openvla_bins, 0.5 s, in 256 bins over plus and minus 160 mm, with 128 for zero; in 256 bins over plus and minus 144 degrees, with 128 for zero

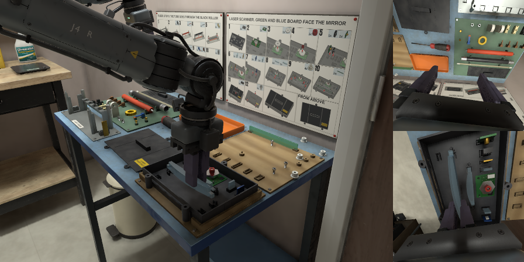R -1 95 603, -3 93 36, 78 -21 60, 14. L -159 -255 935, 20 85 50, -53 -34 78, 94. Base. Camera 385, -3 -91 -41

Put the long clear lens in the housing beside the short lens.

128 137 132 129 128 128 28 128 128 128 128 128 128 255 128 128 128
